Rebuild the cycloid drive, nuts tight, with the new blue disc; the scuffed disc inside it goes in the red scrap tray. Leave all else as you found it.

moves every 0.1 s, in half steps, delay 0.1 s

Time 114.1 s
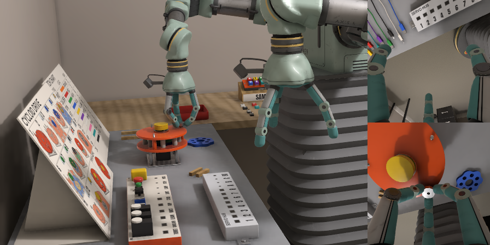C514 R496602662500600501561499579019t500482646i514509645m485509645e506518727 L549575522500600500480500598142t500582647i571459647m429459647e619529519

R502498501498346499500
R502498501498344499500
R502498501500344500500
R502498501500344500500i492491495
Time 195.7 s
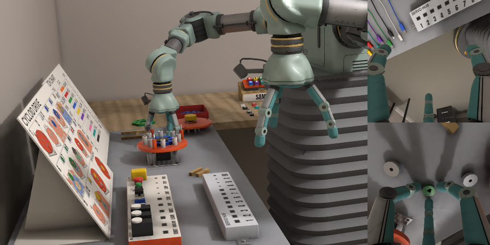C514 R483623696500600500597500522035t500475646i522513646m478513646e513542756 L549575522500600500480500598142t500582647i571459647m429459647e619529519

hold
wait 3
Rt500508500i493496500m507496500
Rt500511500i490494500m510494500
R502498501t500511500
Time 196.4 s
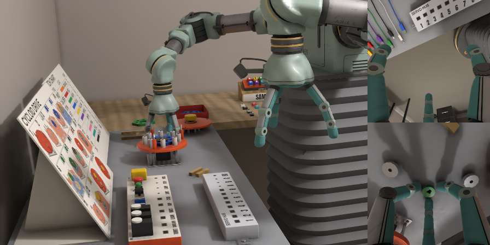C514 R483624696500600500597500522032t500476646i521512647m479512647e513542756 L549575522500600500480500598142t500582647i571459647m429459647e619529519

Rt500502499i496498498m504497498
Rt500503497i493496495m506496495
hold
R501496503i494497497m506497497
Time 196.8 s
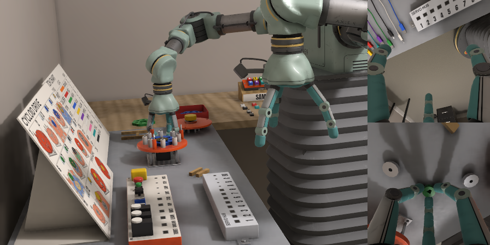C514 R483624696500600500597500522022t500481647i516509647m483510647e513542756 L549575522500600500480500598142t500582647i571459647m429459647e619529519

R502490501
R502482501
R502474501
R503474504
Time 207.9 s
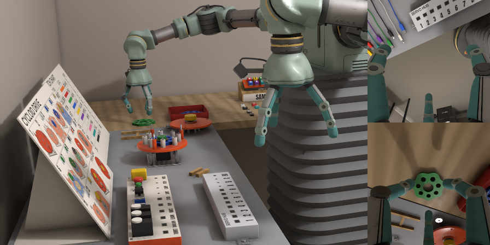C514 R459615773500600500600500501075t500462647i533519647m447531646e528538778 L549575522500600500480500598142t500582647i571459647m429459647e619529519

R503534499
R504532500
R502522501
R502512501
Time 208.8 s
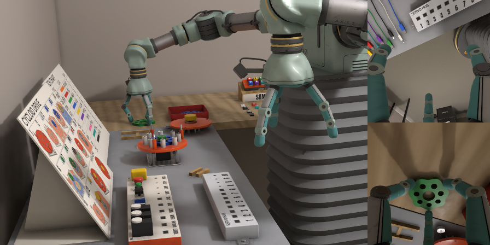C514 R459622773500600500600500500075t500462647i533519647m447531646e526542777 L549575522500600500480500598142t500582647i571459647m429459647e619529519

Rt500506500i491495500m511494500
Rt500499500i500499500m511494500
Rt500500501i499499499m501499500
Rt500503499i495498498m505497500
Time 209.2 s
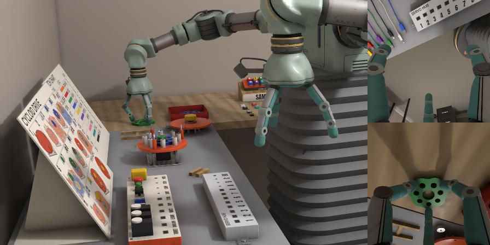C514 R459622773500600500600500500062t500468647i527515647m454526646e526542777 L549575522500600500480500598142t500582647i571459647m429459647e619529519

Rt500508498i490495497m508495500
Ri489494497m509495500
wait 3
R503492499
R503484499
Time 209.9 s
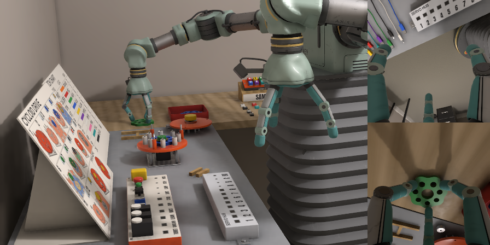C514 R459622773500600500600500500061t500468647i527516647m455526647e526542777 L549575522500600500480500598142t500582647i571459647m429459647e619529519

R503472499
R502464501
R504468502
hold
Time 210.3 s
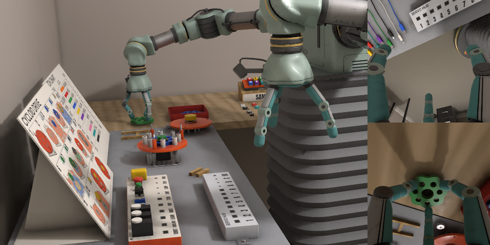C514 R459619773500600500600500500061t500468647i527516647m455526647e527540777 L549575522500600500480500598142t500582647i571459647m429459647e619529519

hold
R503496499
hold
hold
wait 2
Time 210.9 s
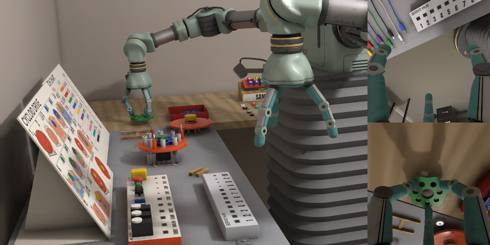C514 R459617773500600500600500500061t500468647i527516647m455526647e527539778 L549575522500600500480500598142t500582647i571459647m429459647e619529519

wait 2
R503454499
R502410496
R505374482
R510370463500498500500e505432503
R518396426e504440497
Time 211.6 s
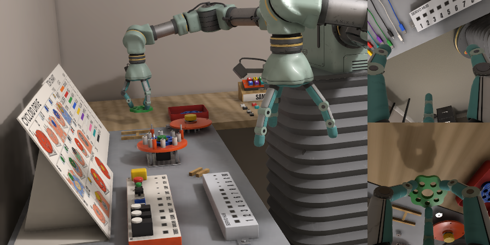C514 R459607773500600500600500500061t500468647i527516647m455526647e528534779 L549575522500600500480500598142t500582647i571459647m429459647e619529519

R522430395
R528464371500498500500
R529482360
R531492356
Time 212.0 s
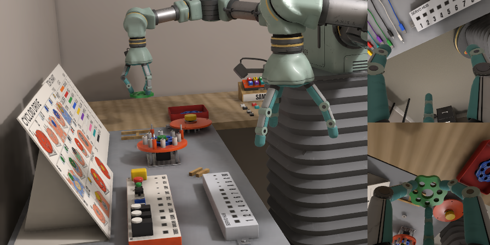C514 R462593758500600500600500501061t500468647i527515647m455526647e529526779 L549575522500600500480500598142t500582647i571459647m429459647e619529519

R532496354
R532498354498498499500
R532498354
R530498354
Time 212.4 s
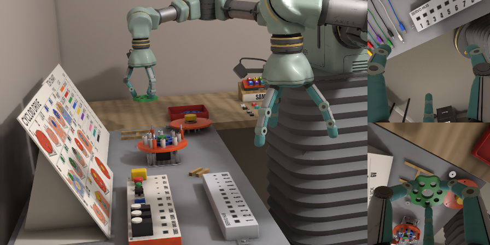C514 R466593735500600500600500502061t500468647i527515647m455526647e525525774 L549575522500600500480500598142t500582647i571459647m429459647e619529519

R530498354
R530498354500498500500
R532498353
R532498354
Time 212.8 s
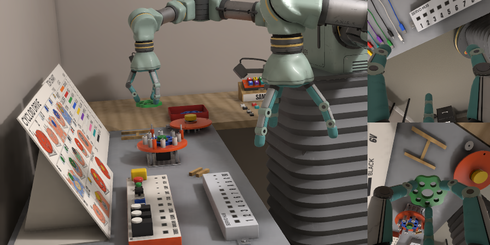C514 R471593711500600500600500503061t500468647i527515647m455526647e517525764 L549575522500600500480500598142t500582647i571459647m429459647e619529519

R532498354
R532496354498498499500
R532498354
R531498356
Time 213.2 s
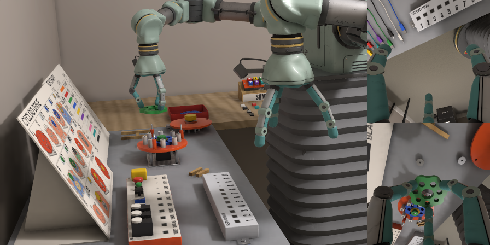C514 R475593687500600501600500504061t500468647i527515647m455526647e510525748 L549575522500600500480500598142t500582647i571459647m429459647e619529519

R529502360
R527512377499498502500
R522524399
R515538436
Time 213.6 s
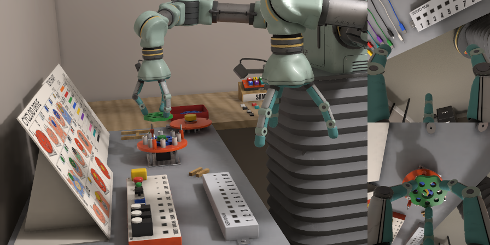C514 R480593665500600500600500504061t500468647i527515647m455526647e505526730 L549575522500600500480500598142t500582647i571459647m429459647e619529519

R508544466
R505534489
hold
hold
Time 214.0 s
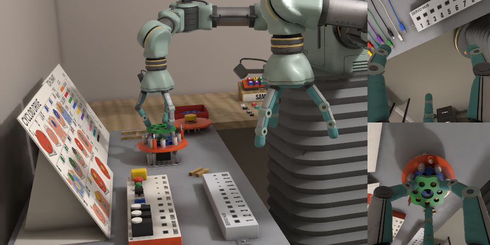C514 R481600656500600500600500505061t500468647i527515647m455526647e504531722 L549575522500600500480500598142t500582647i571459647m429459647e619529519

hold
hold
R501498503
hold
R500498504
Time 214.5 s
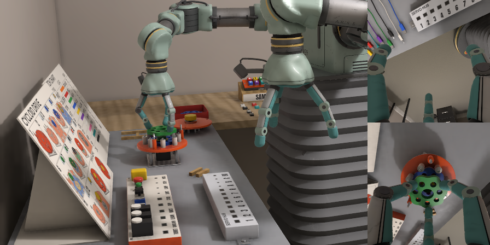C514 R481601656500600500600500505061t500468647i527515647m455526647e504531722 L549575522500600500480500598142t500582647i571459647m429459647e619529519

R499498506
hold
hold
hold
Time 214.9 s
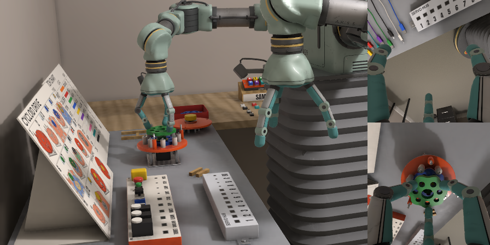C514 R481601656500600500600500505061t500468647i527515647m455526647e504531723 L549575522500600500480500598142t500582647i571459647m429459647e619529519

R502504501
R502512501
R504516502
R504514502
hold
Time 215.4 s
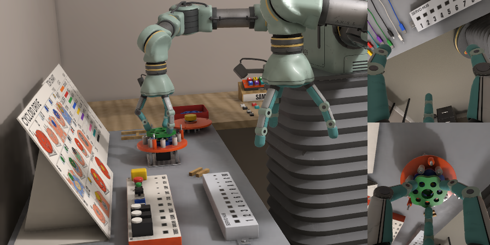C514 R481603656500600500600500505061t500468647i527515647m455526647e504532723 L549575522500600500480500598142t500582647i571459647m429459647e619529519

hold
hold
R501498503
R501494503
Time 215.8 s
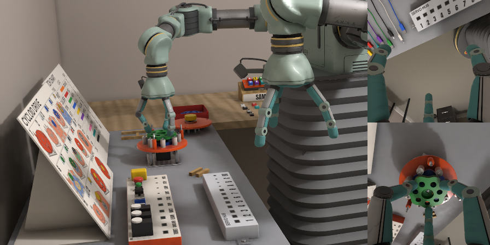C514 R481604656500600500600500505061t500468647i527516647m455526647e504533723 L549575522500600500480500598142t500582647i571459647m429459647e619529519

hold
hold
hold
R501498503
hold
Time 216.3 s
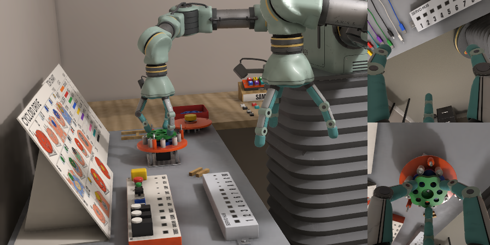C514 R481603656500600500600500505061t500468647i527516647m455526647e504533723 L549575522500600500480500598142t500582647i571459647m429459647e619529519

R501500503
hold
hold
hold
hold
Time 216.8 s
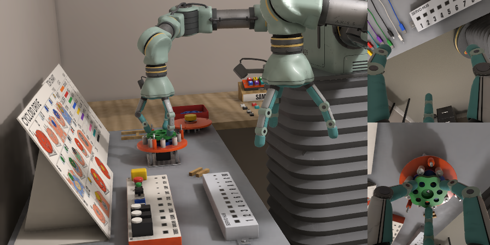C514 R481604656500600500600500505061t500468647i527516647m455526647e504533723 L549575522500600500480500598142t500582647i571459647m429459647e619529519

hold
R504498502
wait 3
R502500501
R502502501
hold
hold
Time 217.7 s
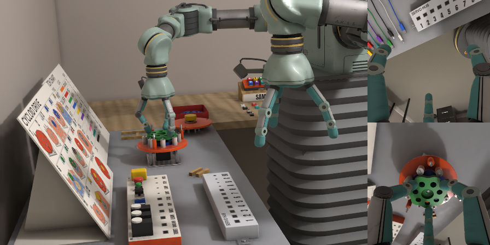C514 R481604656500600500600500505061t500468647i527516647m455526647e504533722 L549575522500600500480500598142t500582647i571459647m429459647e619529519

hold
hold
R504504502
R503508504
R503508504
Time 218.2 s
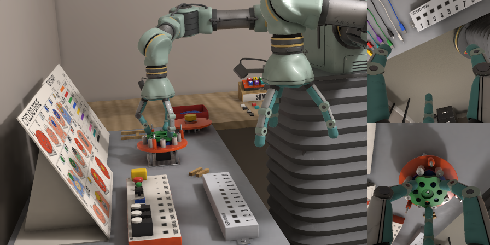C514 R481605656500600500600500505061t500468647i527516647m455526647e504534722 L549575522500600500480500598142t500582647i571459647m429459647e619529519

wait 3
R502498501
hold
Rt500495500i503502500m494503500
hold
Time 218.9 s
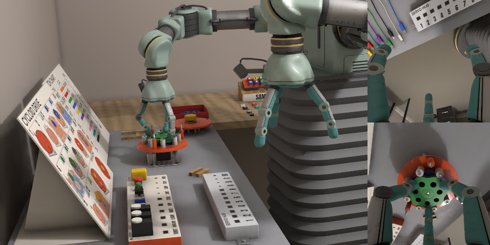C514 R481606656500600500600500505061t500468647i527516647m455526647e504535722 L549575522500600500480500598142t500582647i571459647m429459647e619529519

hold
Rt500494500i504502500m495503499
Ri504502500m495503500
Rt500495500i504502500m497502500
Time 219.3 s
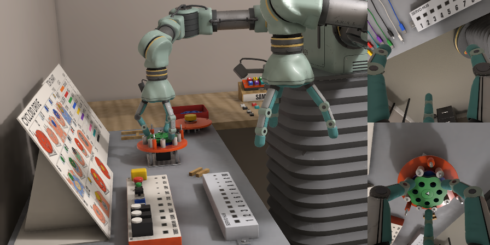C514 R481606656500600500600500505072t500462646i531518647m449529647e504535722 L549575522500600500480500598142t500582647i571459647m429459647e619529519

R501498503t500493500i504502500
Rt500493501i503502500
Rt500494501
Rt500498501
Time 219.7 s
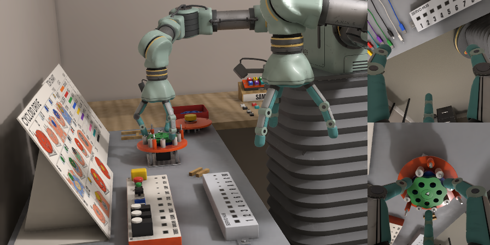C514 R481606656500600500600500505081t500456647i535520647m447530647e504535722 L549575522500600500480500598142t500582647i571459647m429459647e619529519

Rt500503501
Rt500506500
Rt500508499
Rt500508499
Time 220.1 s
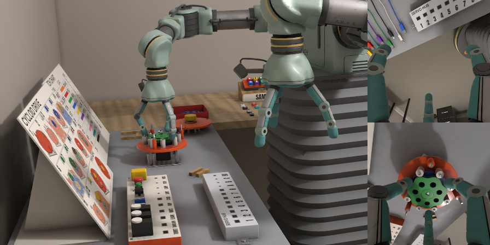C514 R481606656499600500600501505080t500458647i535520647m447530647e504535722 L549575522500600500480500598142t500582647i571459647m429459647e619529519

Rt500507499
Rt500501499
Rt500497500
R501486503t500502501i496497500m506497500
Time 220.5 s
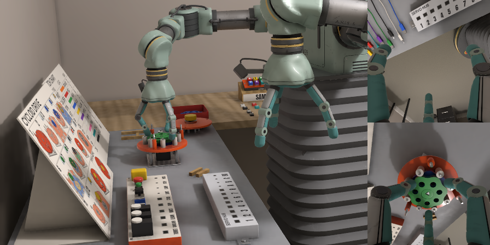C514 R481606656500600500600500505076t500464646i535520647m447530647e504535722 L549575522500600500480500598142t500582647i571459647m429459647e619529519

R501466503t500503501m510495500
R506448519t500504500i496497500m510495500
R517444551i496498500m510494500
R526452590m510494500
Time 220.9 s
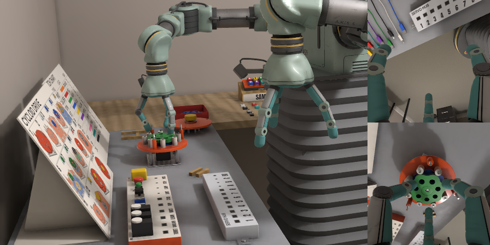C514 R482601657500600500600500505065t500467647i531518647m456526647e504532723 L549575522500600500480500598142t500582647i571459647m429459647e619529519

R534470618m510494500
R539484634m510494500
R542494638t500502499i497498499m502499499
R542498638t500506499i492496498m504497498
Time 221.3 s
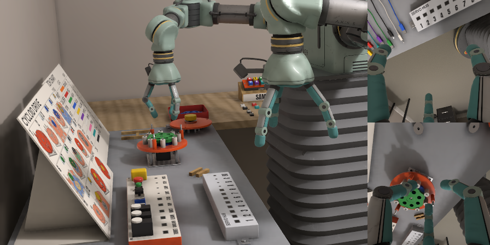C514 R487597675499600500600501505054t500467646i529517647m467519647e507528740 L549575522500600500480500598142t500582647i571459647m429459647e619529519

R542498638t500499500i499500500m501499500
R544498639t500502500i497499499m506497499
R543498641t500496501i504502501m503498501
R543498641
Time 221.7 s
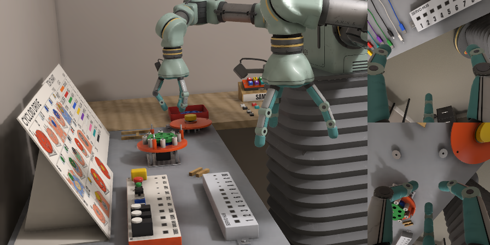C514 R493597697499600500600501505047t500469646i525515646m470517646e515528761 L549575522500600500480500598142t500582647i571459647m429459647e619529519

R543498641
R542504638t500499500
R541514635
R536532619
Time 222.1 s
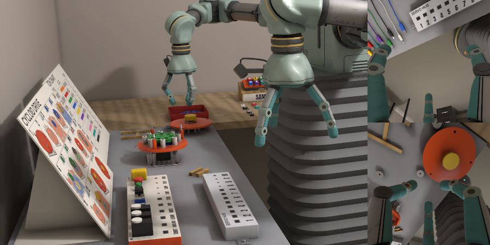C514 R499597720499600500600501505050t500467647i528516646m471516647e530529780 L549575522500600500480500598142t500582647i571459647m429459647e619529519

R528554591e563524552
R518560556e534522526
R511544528
hold
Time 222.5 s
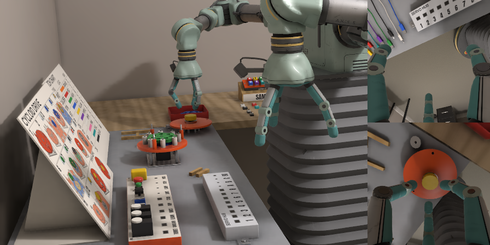C514 R503605734500600500600500505050t500467647i528516646m471516647e542532791 L549575522500600500480500598142t500582647i571459647m429459647e619529519

hold
hold
hold
R502510501
R500524500
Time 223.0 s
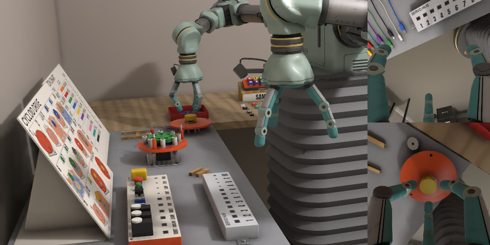C514 R504607734500600500600500505050t500467647i528516646m471516647e543533791 L549575522500600500480500598142t500582647i571459647m429459647e619529519

R500538500
R500542500
R502532501
hold
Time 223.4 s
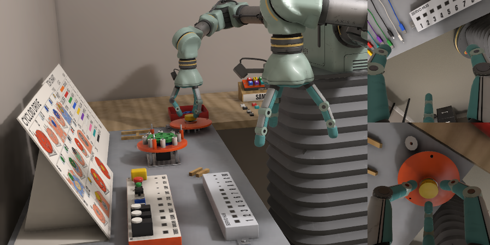C514 R504612734500600500600500505050t500467647i528516646m471516647e542535791 L549575522500600500480500598142t500582647i571459647m429459647e619529519

hold
hold
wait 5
Rt500508500i493496500m508496500
Rt500512500i490494500m511494500
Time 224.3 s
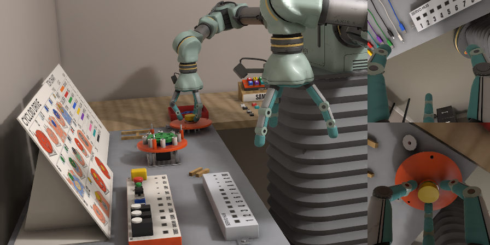C514 R504614734500600500600500505050t500467647i528516646m471516647e541536791 L549575522500600500480500598142t500582647i571459647m429459647e619529519

Rt500504500i498499500m503499500
Rt500504499i494497498m506497498
Rt500507496i490495495m510494494
Rt500510496i486492494m514492493
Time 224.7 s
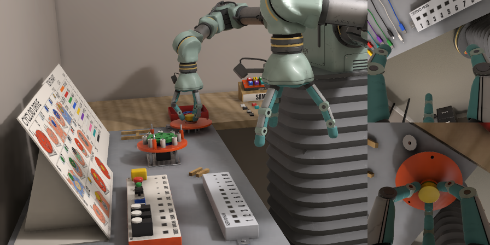C514 R504614734500600500600500505036t500474646i522513646m478513647e542536791 L549575522500600500480500598142t500582647i571459647m429459647e619529519

R501494498
R501488498t500509496m513492494
R501480498
R502472501
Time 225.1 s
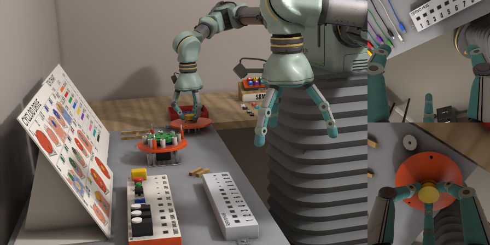C514 R504614734500600500600500505033t500475646i521511646m479513646e541536791 L549575522500600500480500598142t500582647i571459647m429459647e619529519

R502472501
Rt500510496i486493494m515491493
R502488501
hold
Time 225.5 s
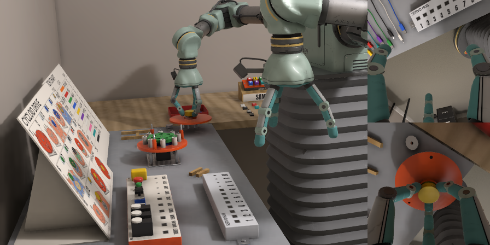C514 R504610734500600500600500505033t500475645i521511645m479512646e542535791 L549575522500600500480500598142t500582647i571459647m429459647e619529519

hold
hold
R502452501
R501408498500502500500
R498374486
